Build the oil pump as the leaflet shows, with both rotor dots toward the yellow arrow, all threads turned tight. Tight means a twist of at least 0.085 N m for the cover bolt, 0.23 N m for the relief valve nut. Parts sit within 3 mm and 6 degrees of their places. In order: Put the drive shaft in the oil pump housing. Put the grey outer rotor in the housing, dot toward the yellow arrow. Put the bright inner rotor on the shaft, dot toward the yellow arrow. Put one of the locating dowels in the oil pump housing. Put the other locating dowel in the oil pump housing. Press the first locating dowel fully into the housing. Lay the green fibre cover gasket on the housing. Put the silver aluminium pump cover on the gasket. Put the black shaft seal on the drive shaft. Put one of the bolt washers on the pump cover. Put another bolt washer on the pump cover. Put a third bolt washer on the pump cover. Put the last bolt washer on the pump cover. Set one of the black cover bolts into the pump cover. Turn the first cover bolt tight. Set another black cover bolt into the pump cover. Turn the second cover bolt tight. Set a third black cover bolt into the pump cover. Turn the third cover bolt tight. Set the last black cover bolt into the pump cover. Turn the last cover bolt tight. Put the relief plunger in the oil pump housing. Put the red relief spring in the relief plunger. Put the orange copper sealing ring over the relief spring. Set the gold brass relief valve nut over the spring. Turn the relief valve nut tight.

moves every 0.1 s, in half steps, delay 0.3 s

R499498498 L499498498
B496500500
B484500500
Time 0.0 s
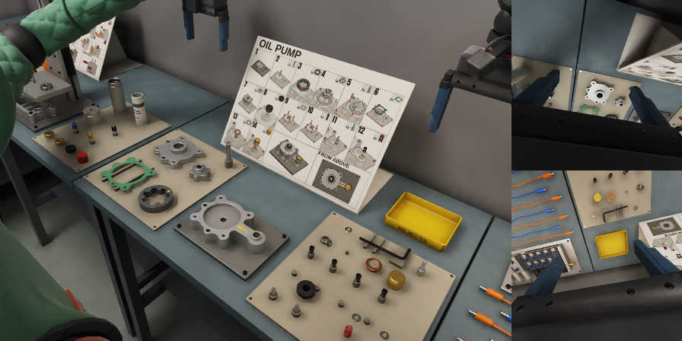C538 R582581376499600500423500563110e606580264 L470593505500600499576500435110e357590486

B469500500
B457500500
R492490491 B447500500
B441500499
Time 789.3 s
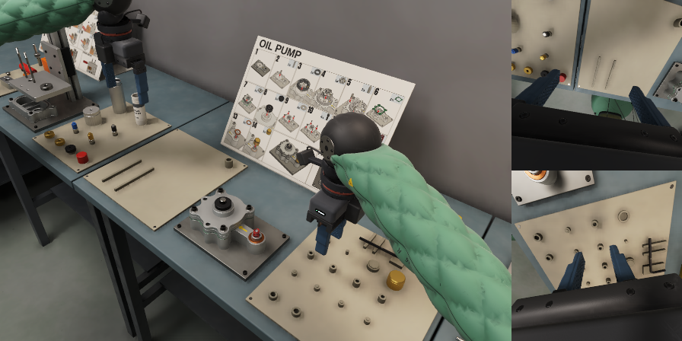C538 R540635373499600501563500577040e578602253 L429606458499600499576500435110e308583446

R581504471
R576510474
R562524480
R541538487
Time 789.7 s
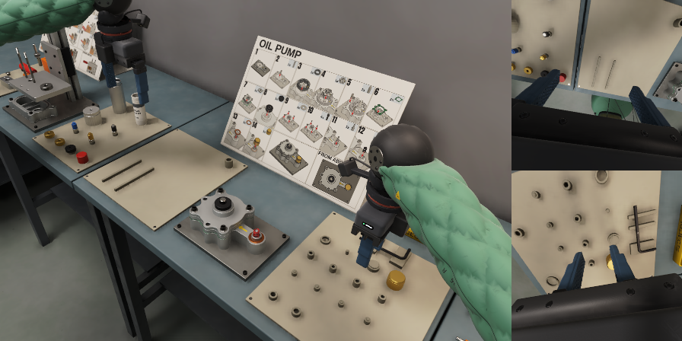C538 R557636368499600501563500577040e578603244 L428607458499600499576500435110e308584446

R521538493
R509526496
R501508496
R499500498
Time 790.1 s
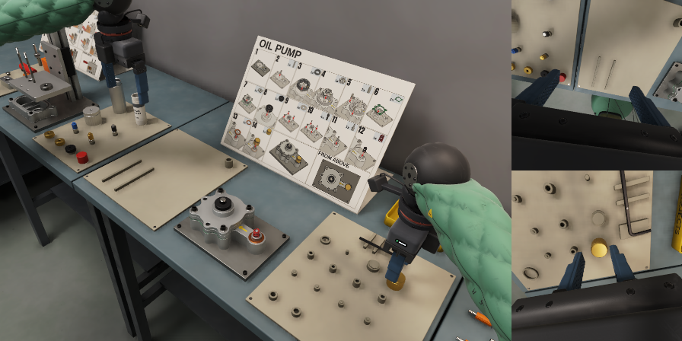C538 R567643365499600501563500577040e578605239 L429607458499600499576500435110e308584446

hold
hold
hold
hold
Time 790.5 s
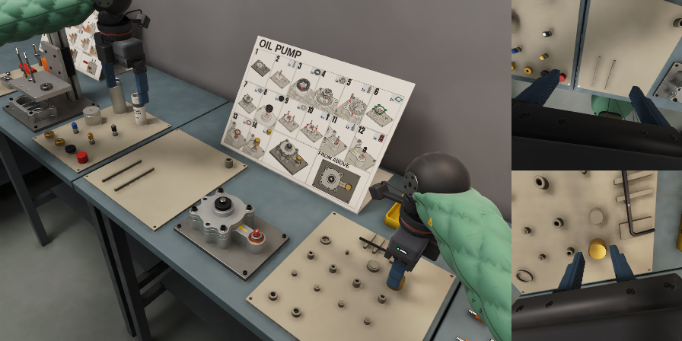C538 R567645365500600501563499577040e578606239 L428607458499600499576500435110e308584446

hold
R498498499
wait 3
R498498499
R500502500
R500506500
R500508500
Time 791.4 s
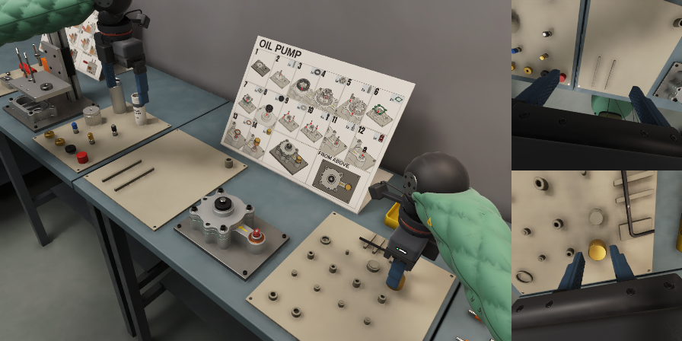C538 R567645365500600501563499577040e578606239 L428607458499600499576500435110e308584446

R498508499
R499510498
R501510498
R501508498
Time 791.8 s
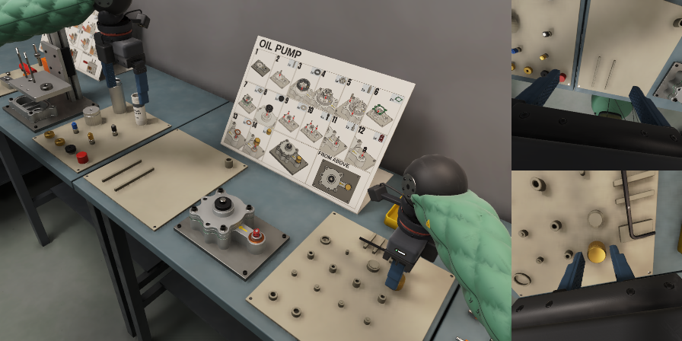C538 R567647365500600501563499577040e578607239 L428607458499600499576500435110e308584446

R501506498
R499504498
hold
hold
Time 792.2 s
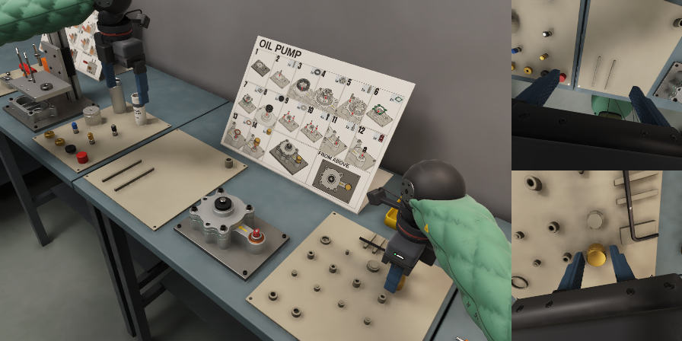C538 R567649365500600501563499577040e578608239 L428607458499600499576500435110e308584446

R501498498500500500495
hold
hold
R498496499500500500495
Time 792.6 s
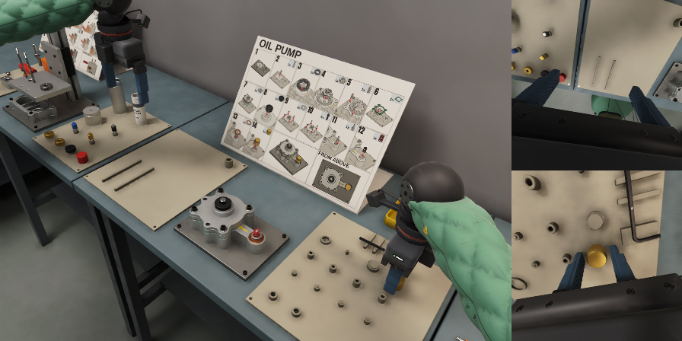C538 R567649365500600501563499577039e578608239 L428607458499600499576500435110e308584446

hold
R499498498500500500495
R499498498
hold
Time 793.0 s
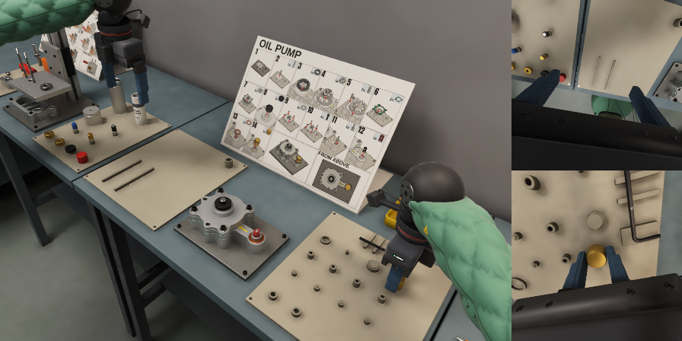C538 R567649365500600501563500577030e578608239 L428607458499600499576500435110e308584446

hold
R501498498500500500495
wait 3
R499492498
R500486500
R500472500e500488513
R498460499
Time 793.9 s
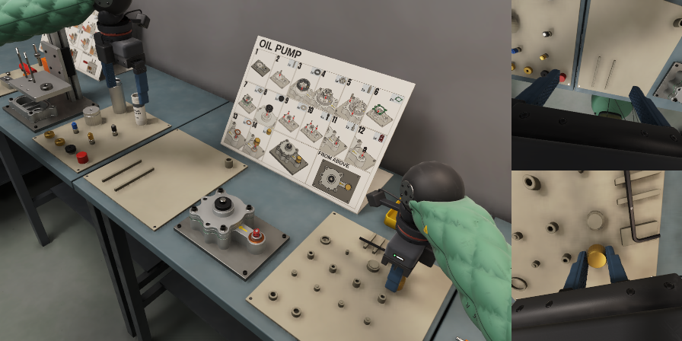C538 R567649365500600501563500577028e578608239 L428607458499600499576500435110e308584446

R498444499
R494440500
R472446509
R446466515
